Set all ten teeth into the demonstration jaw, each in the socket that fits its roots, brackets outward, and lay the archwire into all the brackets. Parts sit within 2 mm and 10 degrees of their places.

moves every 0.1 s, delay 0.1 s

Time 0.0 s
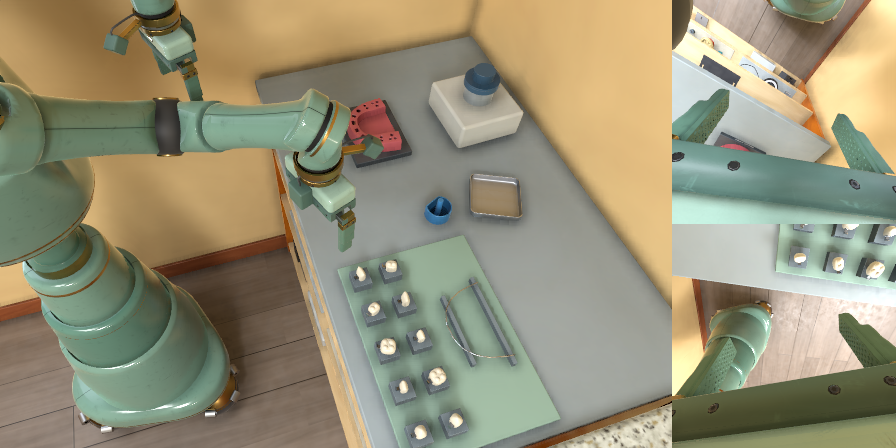C555 R494666368501600502561501421110e432641398 L428652434500600496441503580110e385581487

hold
L499500499
L497502498499498501500
L494505497497496503500
R499499500 L491508495494493505500
L488510493493490506500e497521508
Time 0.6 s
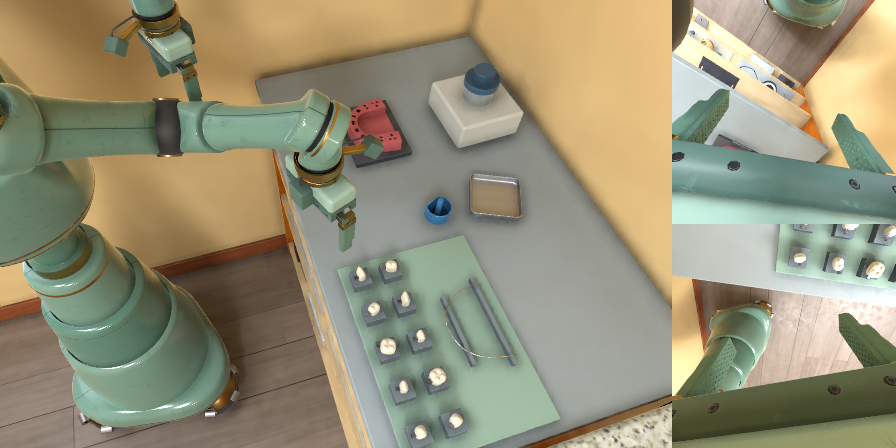C555 R494667368501600502561501421110e432641398 L426654433497600493437504578110e385584488

L484513490491487508500
L480515487490485511500e494532510
L477517486489482514500
L476517485488481516500e489542510
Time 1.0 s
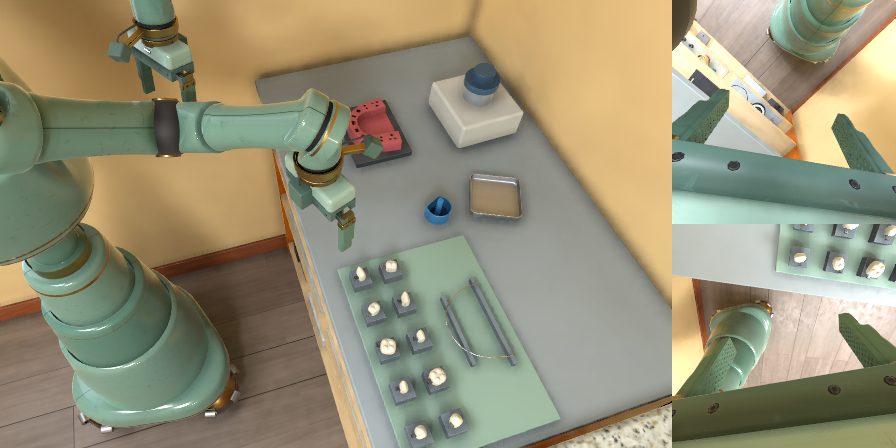C555 R494667369501600502561501421110e432641397 L419660428487597478422504562110e382597492

L477516481486481516500
L483512475485482513500e484549504
L494507468483485507500e483552498
L506502464480487500500e482553492
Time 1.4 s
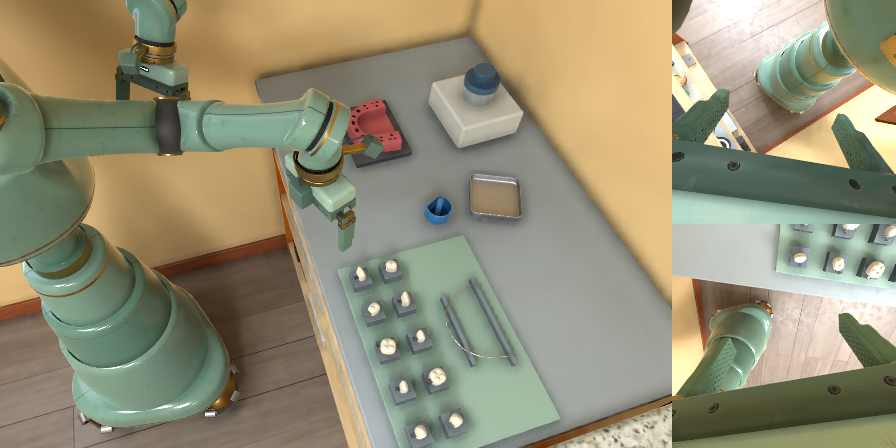C555 R494666369501600502561501421110e432641398 L410666418477585452408497538110e376618493

L516498464479487496500e480553487
L522495469479485493500e477553482
L526496476479482493500e472552479
L527498485480479494500e468550476
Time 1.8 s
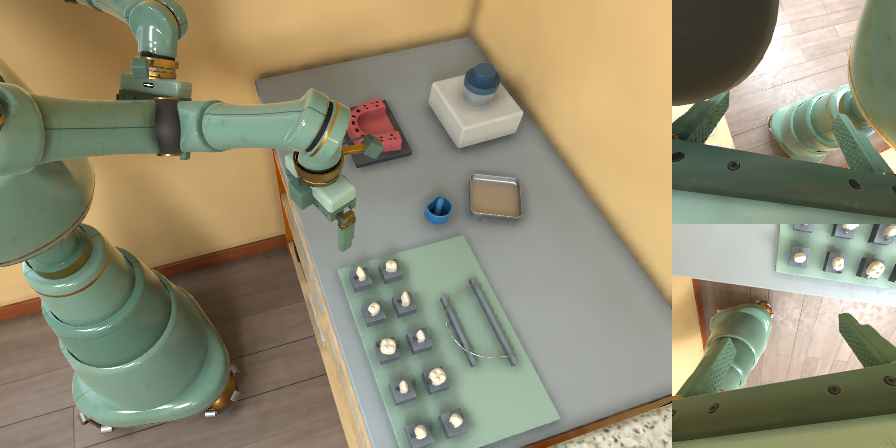C555 R494666369501600502561501421110e432641398 L418665403495567426402511517110e367640486

L528503494482477494500e464548472
L527510503484476495500e461544469
L524518513486474498500e458539467
L519526521489473500500e456534466
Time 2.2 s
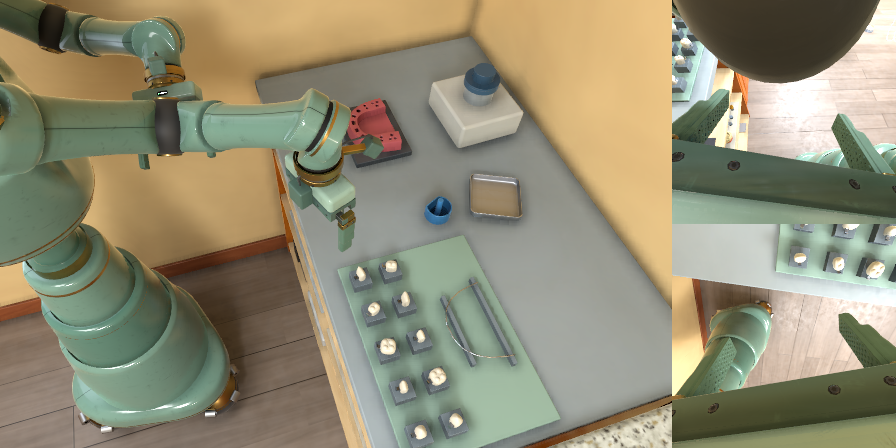C555 R494666369501600502561501421110e432641398 L429668401527545415404517479110e351659473

L512533527492473502500e455528465
L505541532494473504500e454523464
L496547534496474506500e455517465
L486552534499476508500e456512466
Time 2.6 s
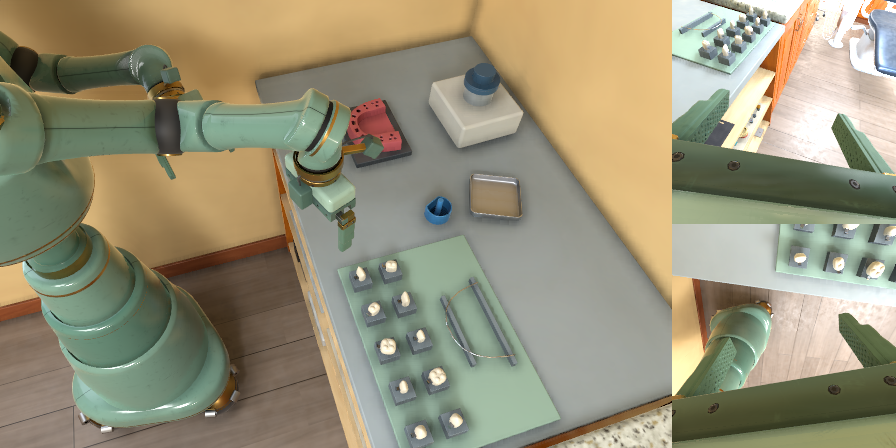C555 R494667369501600502561501421110e432641398 L433684413557537426419508441110e332669458

L478554534501477510500e458507467
L471554532502479511500e461503469
L466551528502482511500e464500472
L463548524503484510500e468497475
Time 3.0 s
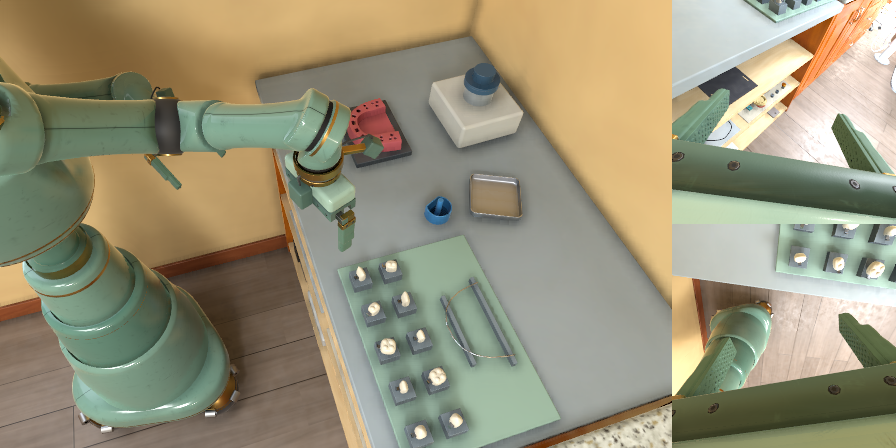C555 R494666369501600502561501421110e432641398 L423707426571547447442497419110e314671445

L463542521504487510500e472496478
L464535517504490509500
L468528513503492508500e481495485
L475521510503494506500
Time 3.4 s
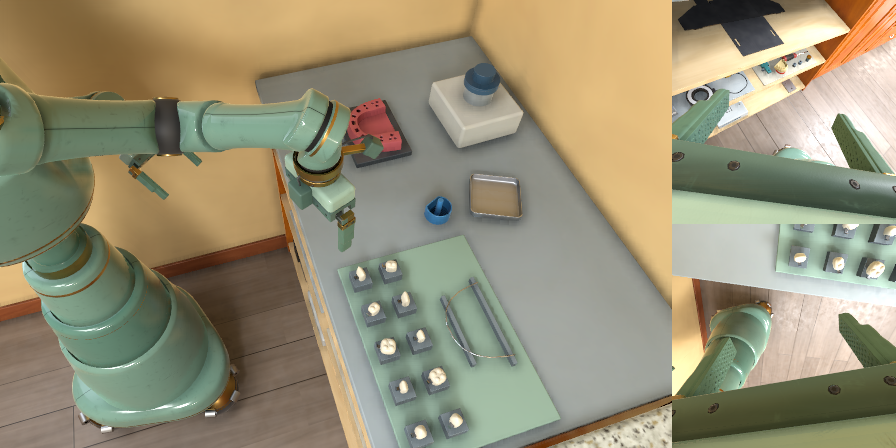C555 R494666369501600502561501421110e432641398 L407724434571559462458493409110e304669437

L482515506502496504500
L490508503501498503500
L497502501501499501500
L500500500
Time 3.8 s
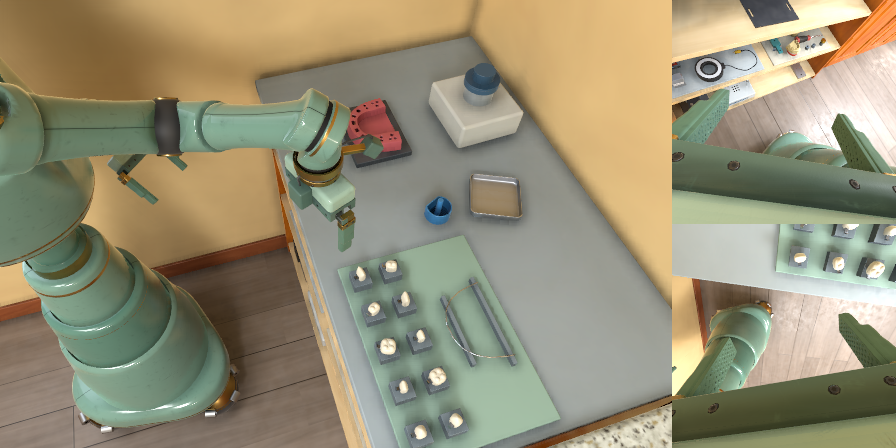C555 R494666369501600502561501421110e432641398 L400729436570564467464492407110e301668435

hold
hold
hold
B503499502
B507497504
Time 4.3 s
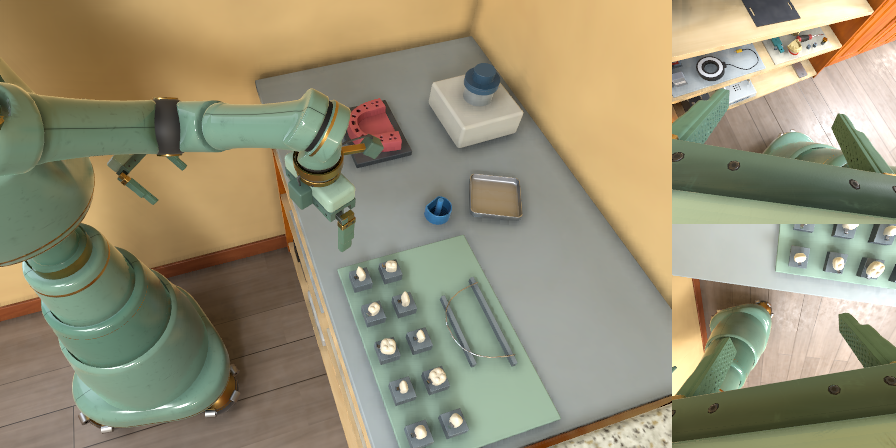C555 R494666369501600502561501421110e432641398 L400730436570564468464493407110e301668435

B511496507
B516495510
B520493512
B524491514
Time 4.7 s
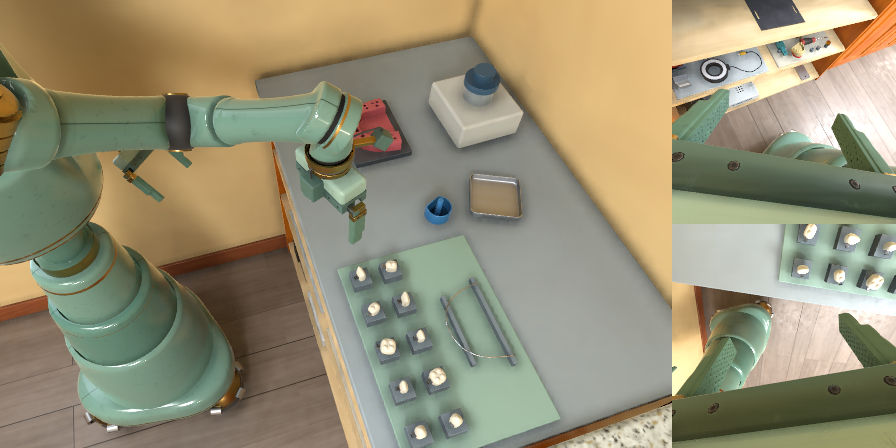C555 R500666374501600502563501422110e439641402 L405729439571564470466493406110e307668436

B527491516
B529490518
B531489520
B533489520
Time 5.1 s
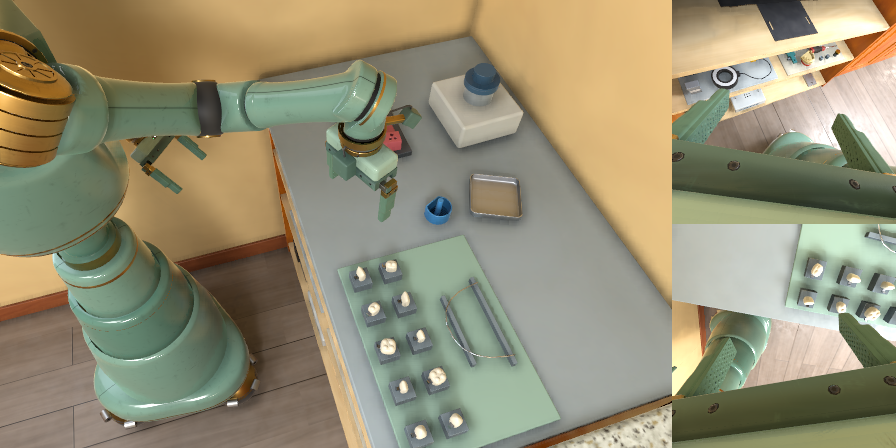C555 R513666386501600502567501426110e451641411 L415730446572564473471493405110e317668437

B533489520
B533489520
B532489519
B531489518
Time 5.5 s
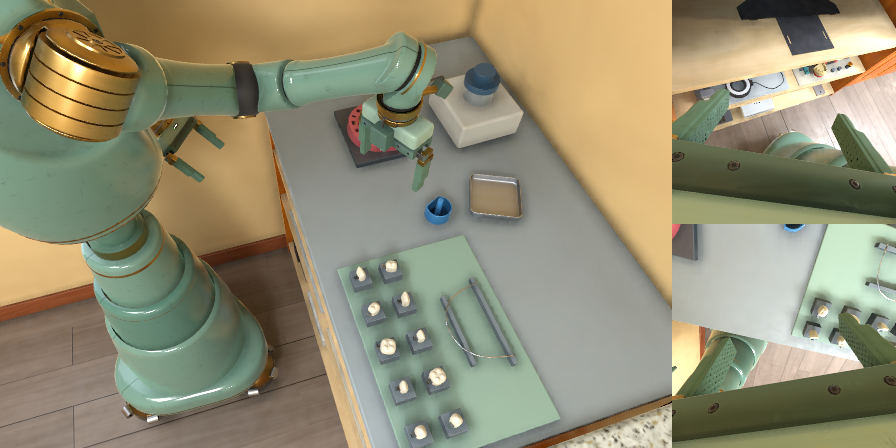C555 R527666401501600502571501430110e464641422 L426730455574564478477493403110e329668440

B528490517
B525491516
B522493514
B518494511
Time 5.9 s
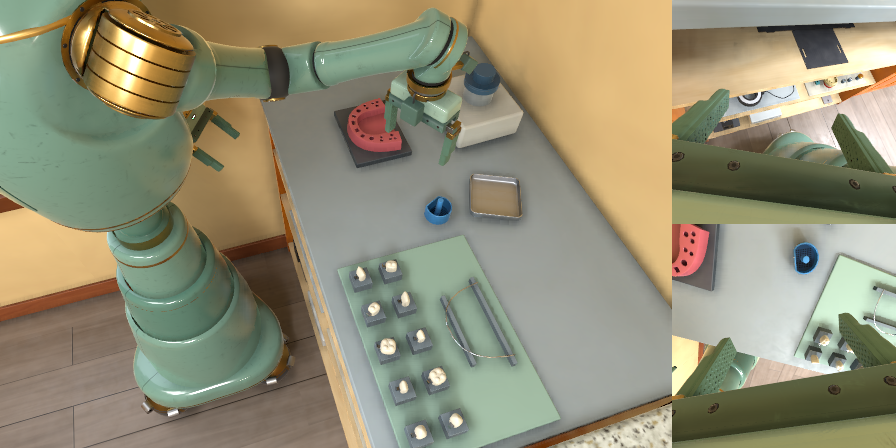C555 R539667414500600502575501433110e473641432 L434730463575564481482493402110e337668443

B514495508
B509497505
B504498503
hold
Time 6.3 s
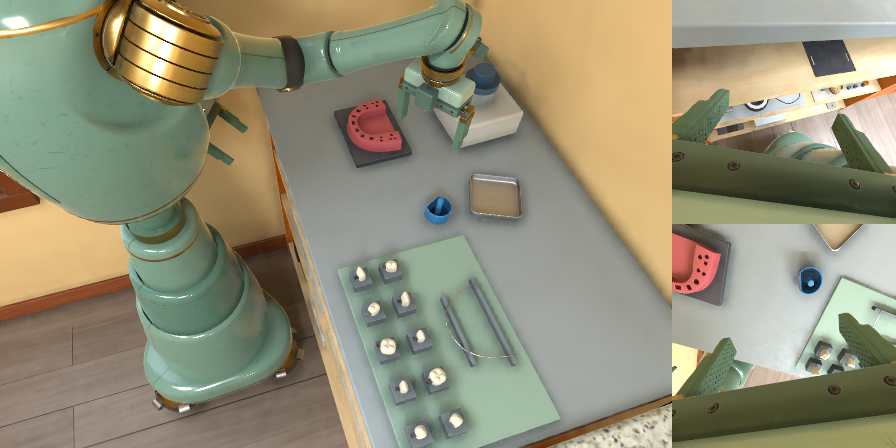C555 R544667420500600502576501435110e477641435 L438730466575564483484493402110e341668444

hold
hold
hold
R500501500 L500501500e498501504
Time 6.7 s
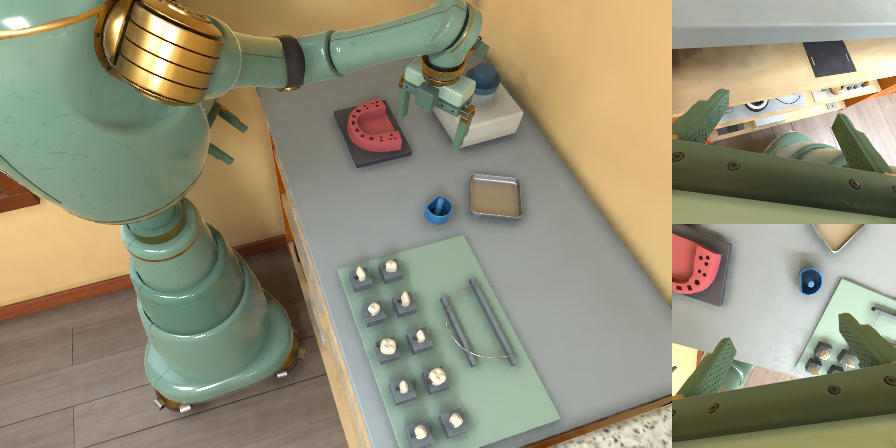C555 R543666420500600502576501435110e477641435 L438730466575564483484493402110e341668444

R500506500e500506501 L500506500e490507518
R500515500e500513503 L499514500e485514530
R500522500e500520503 L499522500e487518532
R500524501e499523501 L500525500e491519529
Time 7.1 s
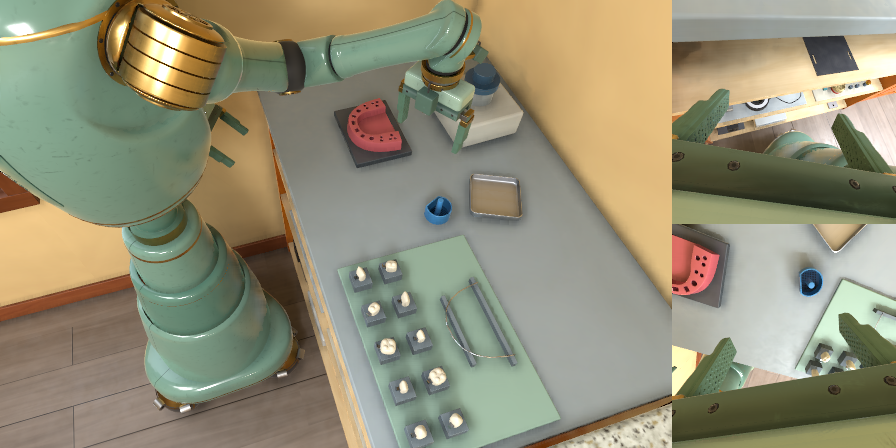C555 R543671420500600502576501435110e477647436 L438734466575564483484493402110e336673454

R500524500e499523501 L500524500e494519526
R499520499e500519504 L500520500e495518521
R499513500e502512509 L500513500e494517516
R500504500 L500504500e495509512
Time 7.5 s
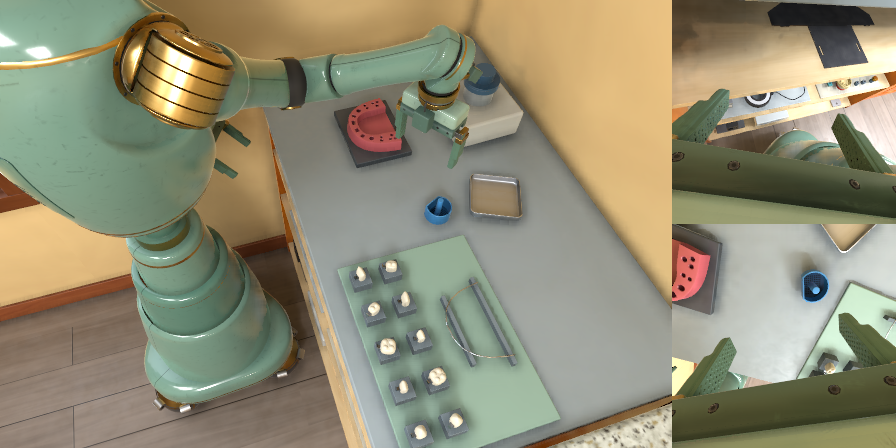C555 R543681419500600502576501435110e477655438 L438744466575564483484493402110e334681463

hold
hold
hold
hold
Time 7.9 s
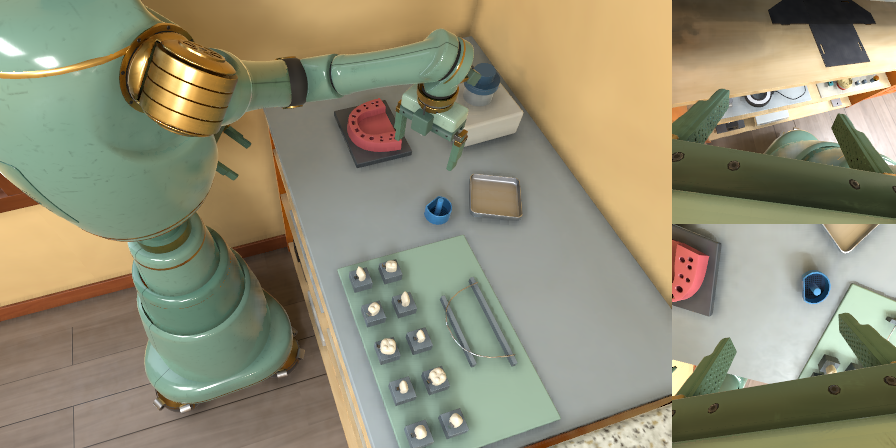C555 R543681419500600502576501435110e477655438 L438744466575564483484493402110e333681465

hold
R499501499499499500500
R499503495498498500500
R498505491497495500500
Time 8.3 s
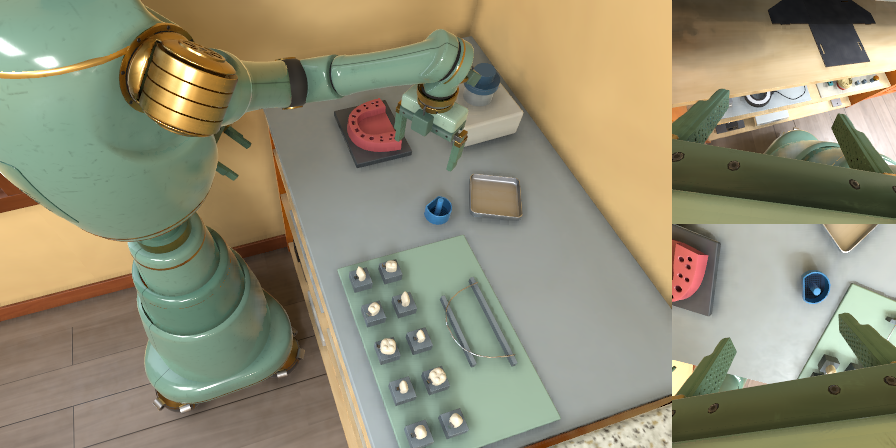C555 R543682419500600501577500436110e477655438 L438744466575564483484493402110e333681465

R498507486496493500500
R497509481494491501500
R496511477492488501500
R495512473490486502500
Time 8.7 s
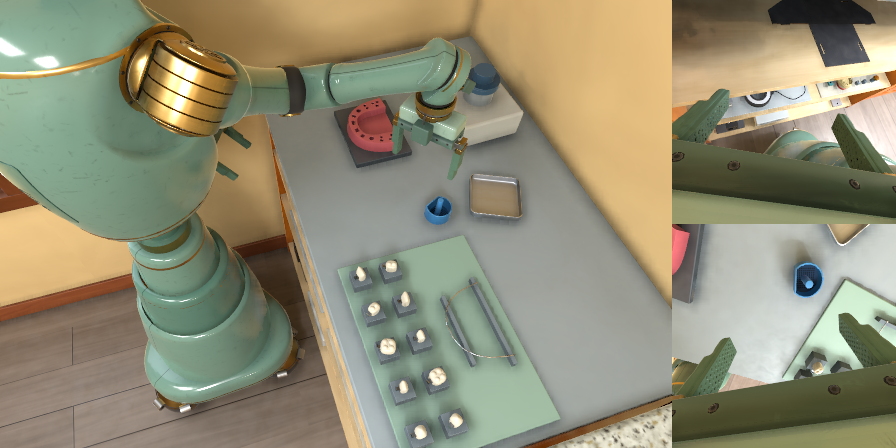C555 R543685413500600494584497446110e475659435 L438744466575564483484493402110e333681465

R495512469489484502500
R494513465488481503500
R493513460486479505500e491522478
R493511457484477506500
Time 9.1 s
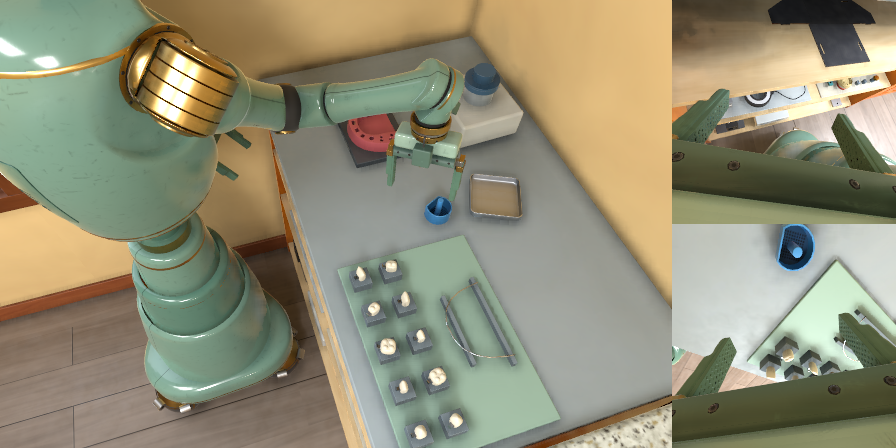C555 R540691399500597477595493471110e472667427 L438744466575564483484493402110e333681465

R493509453483475508500
R492507451482473510500
R492504449480471512500e483523466
R493501448478469515500
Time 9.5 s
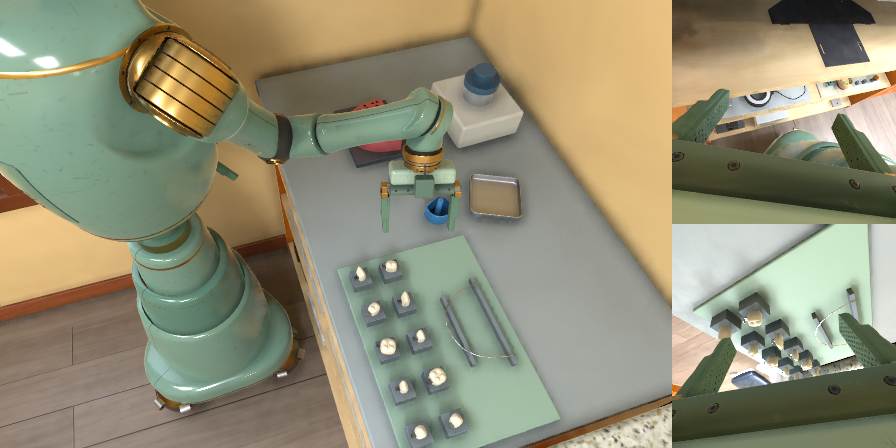C555 R537695380502588452599503511110e467677415 L438744466575564483484493402110e333681465

R493497447477468517500
R494493447476467520500e477517459
R496488449474467523500
R497484451471466526500
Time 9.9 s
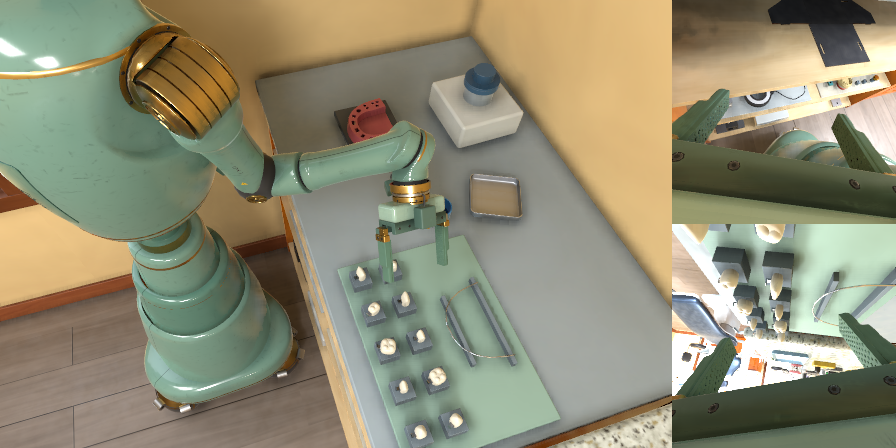C555 R534694358511567427578540548110e458684398 L438744466575564483484493402110e333681465

R499481455469466529500e472508448
R501479460468466532500
R503477466466466535500
R505476473464467537500
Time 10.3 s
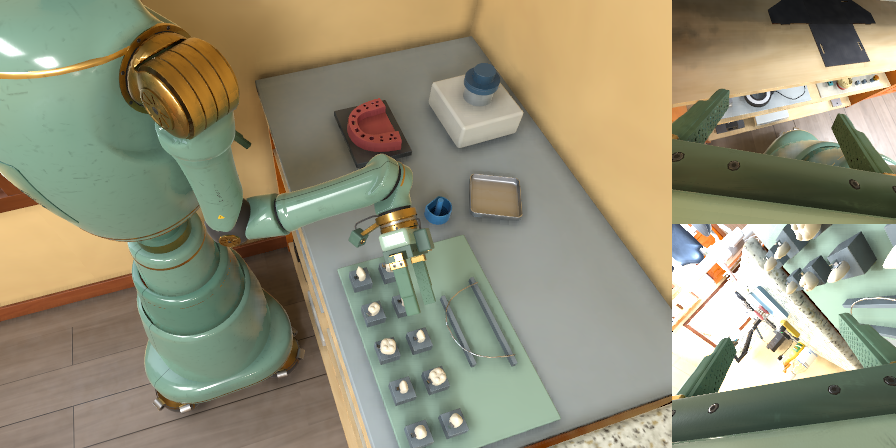C555 R533687339530537412521587544110e446686375 L438744466575564483484493402110e333681465

R507476480461468539500
R507478488458469539500
R508481496456469539500e470474444
R514479507456468533500e476473451
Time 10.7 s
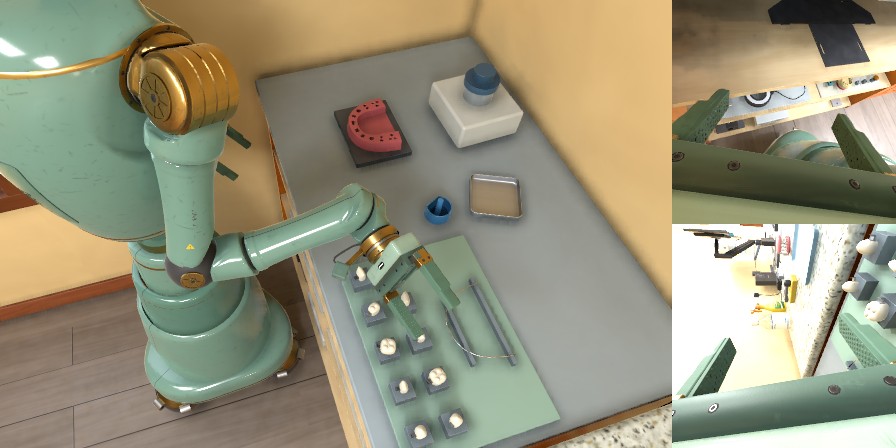C555 R535677330559509420459589479110e434678351 L438744466575564483484493402110e333681465

R525473520463469517500e488480467
R533469532474471502500e499490482
R534470539481471495500e505495490
R529474543483470495500e505497492
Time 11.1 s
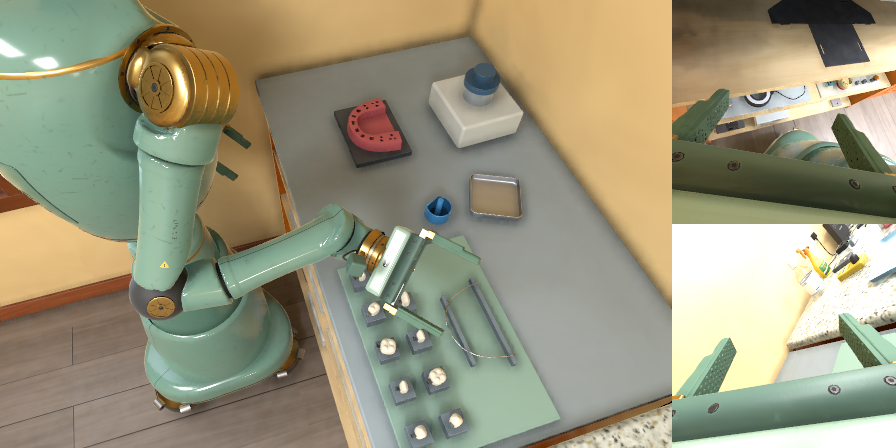C555 R546665339588489453466555423110e432672341 L438744466575564483484493402110e333681465

R523478546484470496500e506497492
R518482547484470497500e507496491
R513486546483470498500e508495491
R507491545483471500500e509496491
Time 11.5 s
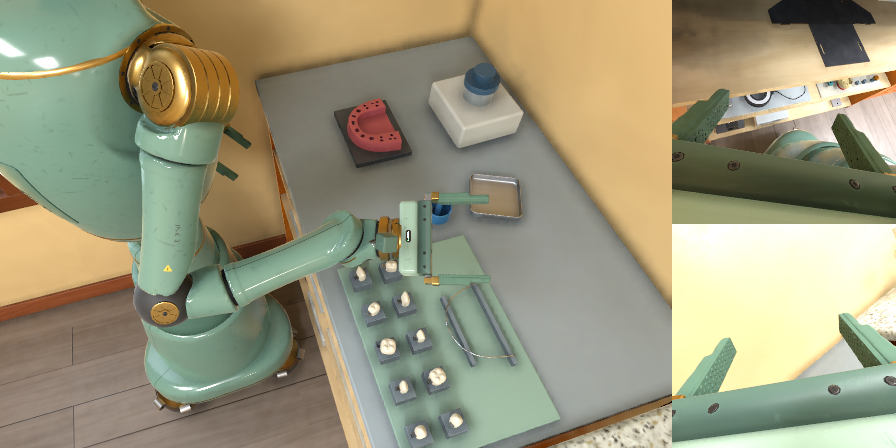C555 R556656358598478500507533406110e435670337 L438744466575564483484493402110e333681465

R502497543482471501500
R497503540482472502500e510496491
R492509536482473505500e510495490
R488514531481474506500e510495491
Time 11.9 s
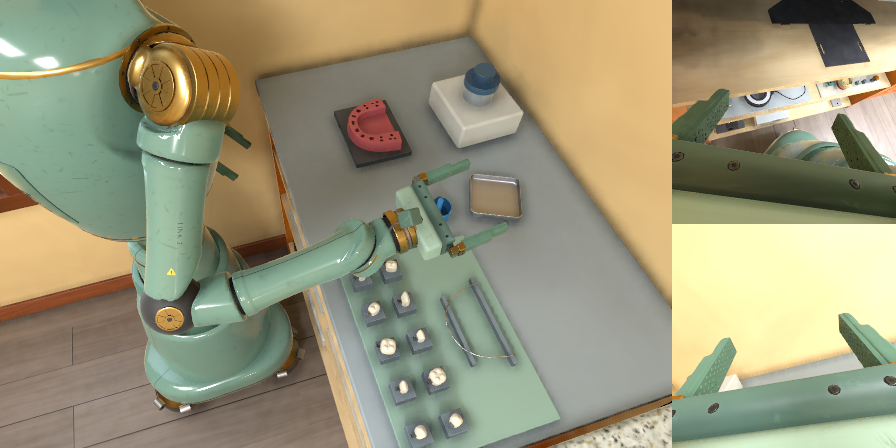C555 R556656376588486545546507412110e439668333 L438744466575564483484493402110e333681465

R485519525480476507500e510496492
R482522518481478508500e510495492
R480524511480479509500e510495492
R479526504479480509500e510495493
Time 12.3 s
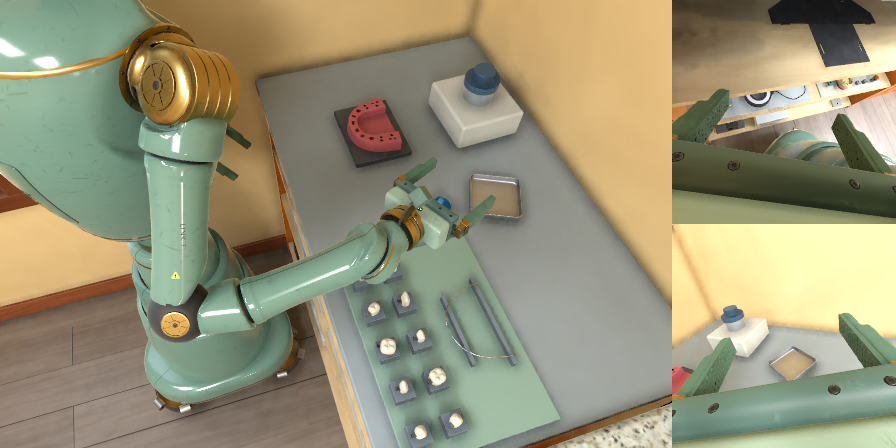C555 R549664386567513573574490434110e443666330 L438744466575564483484493402110e333681465

R479526498479482509500e511495493
R479526491479483509500e510495493
R479525485479485509500e510495493
R480524480479487509500e510495493
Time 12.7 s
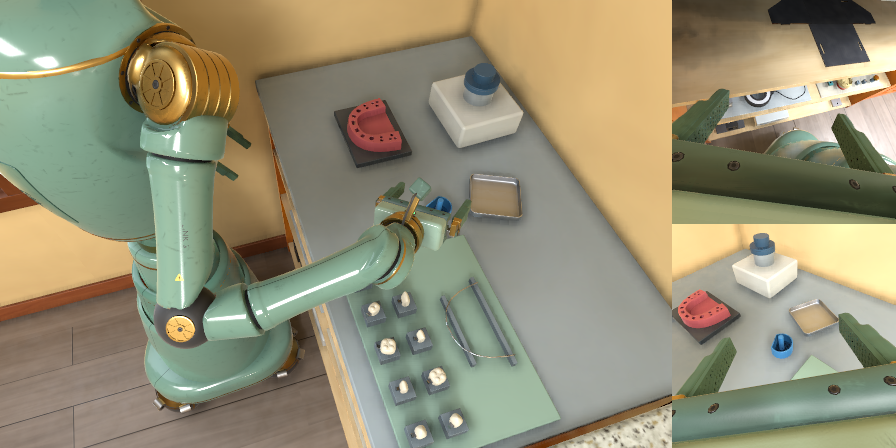C555 R540676384542545579591483462110e446664327 L438744466575564483484493402110e333681465

R482521476479488509500e510495494
R484519472478489508500e510495495
R486516469479491508500e510496495
R487513467480492507500e509496495
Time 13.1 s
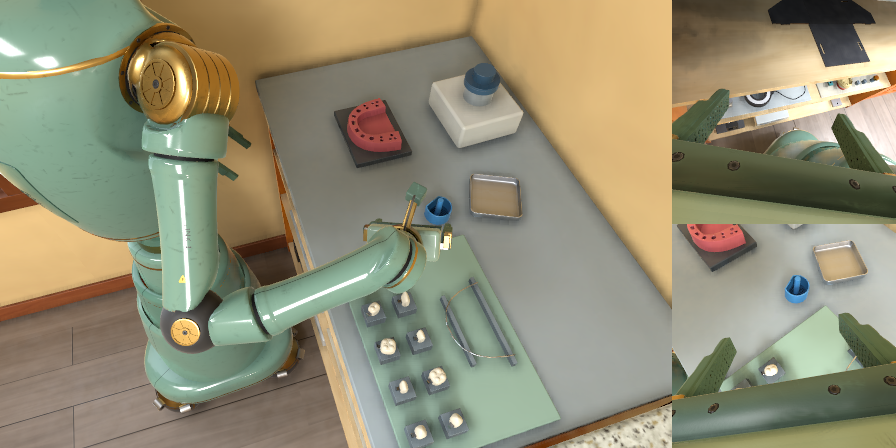C555 R532685374522572566598485485110e450662325 L438744466575564483484493402110e333681465

R489510466481493506500e508496495
R491507466481494505500e508495496
R493505466482495505500e508496497
R495503467483496504500e508496497
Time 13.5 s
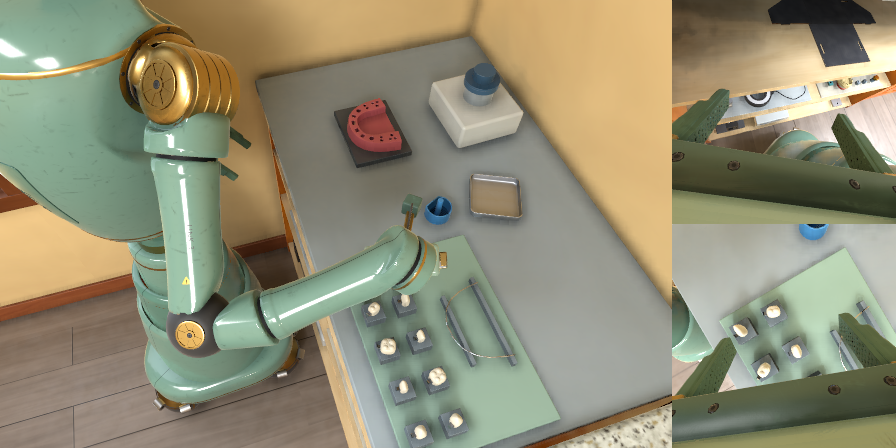C555 R527689360509589544600490500110e452660323 L438744466575564483484493402110e333681465

R496501469484496504500e507497497
R497499471485497503500e506497497
R498497473487497502500e505497498
R499496475488498502500e505497498
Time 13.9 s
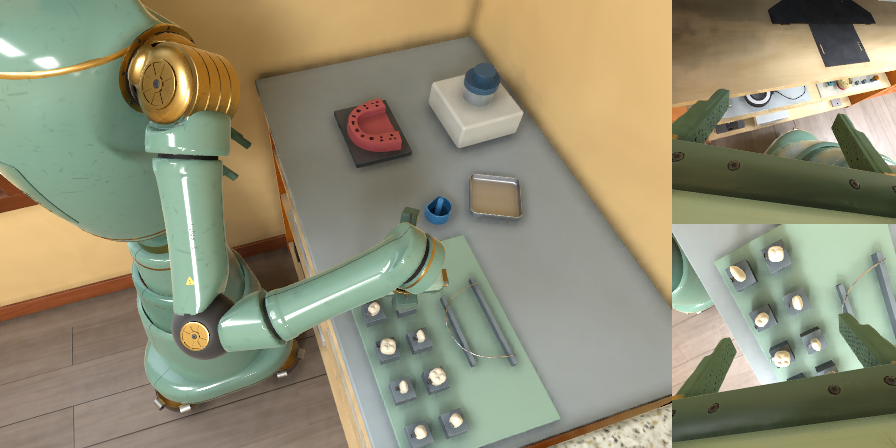C555 R526689347502597523600496508110e454659322 L438745466575564483484493402110e333681465

R499496478489498502500e504498499
R499497481491498501500
R500497484493499501500e502499499
R500497487494499501500
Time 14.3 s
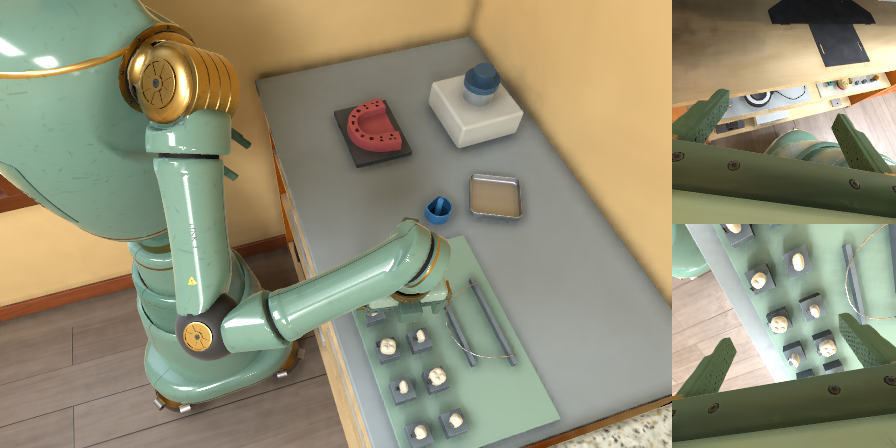C555 R525688338500600508599499512110e456658321 L438744466575564483484493402110e333681465

R500497491495499501500
R500498494e501500500
R500499497498500500500
hold
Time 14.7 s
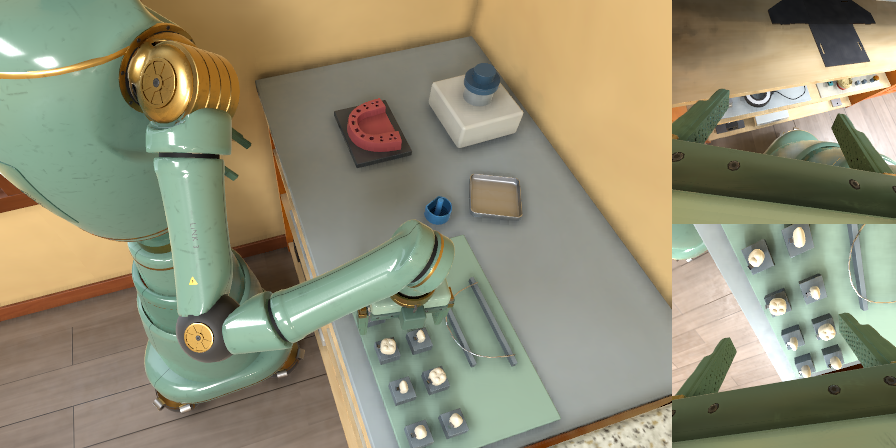C555 R525687334498600502599501513110e456658321 L438744466575564483484493402110e333681465

hold
R499506501500502500490e497503501
R497514501500504500471e494505503
R496522500500506500500e490506505
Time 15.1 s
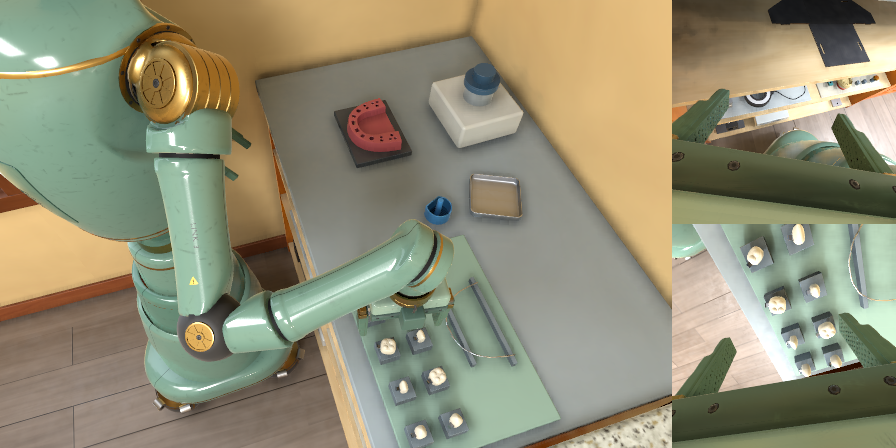C555 R525689335499600501599501511090e455659321 L438745466575564483484493402110e333681465

R495527500500508500481
R495529500500509499500
R496529501500509499495
R497521501500506500500
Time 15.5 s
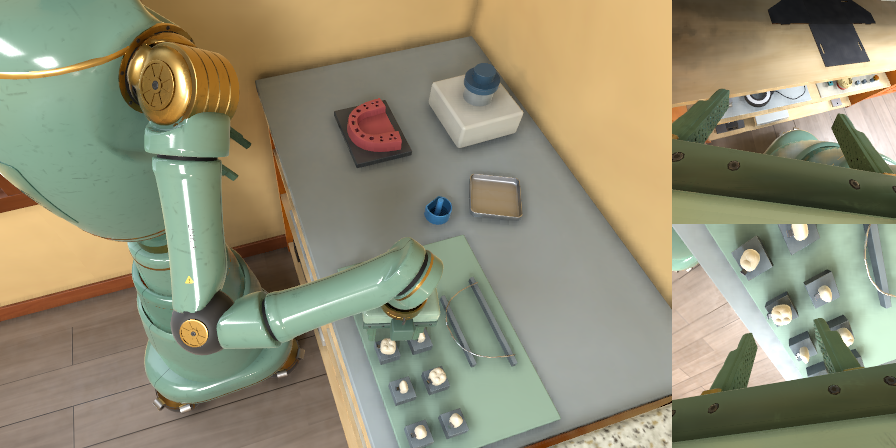C555 R523701334499600502600501499056e451666329 L438745466575564483484493402110e333681465

R498512501500504500500
R498505500
R499501500
hold
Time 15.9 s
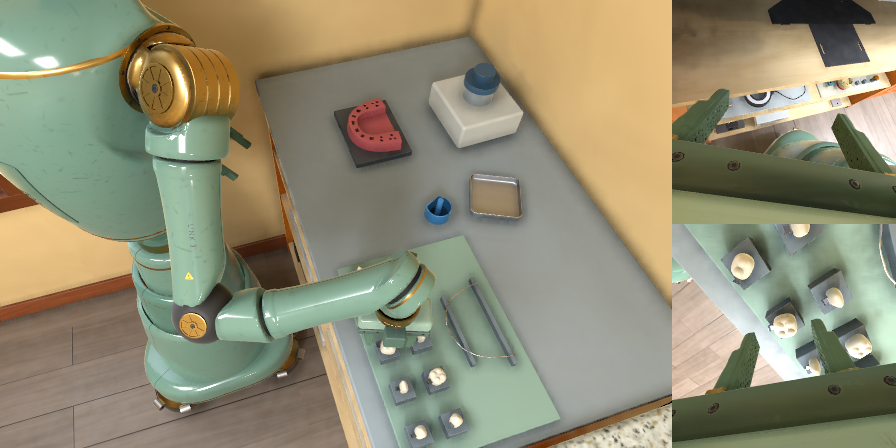C555 R522706334499600502600501494057e450668331 L438744466575564483484493402110e333681465

hold
hold
R500503500500500500497
R500507499500499500491
R499512499
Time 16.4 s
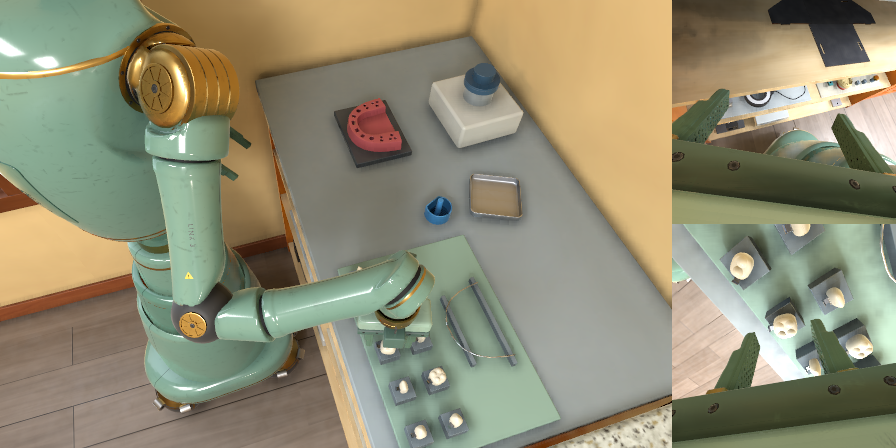C555 R522707334499600502600501495048e450669332 L438744466575564483484493402110e333681465

R499515499500499500500
R499512500
R499506500
R499502500
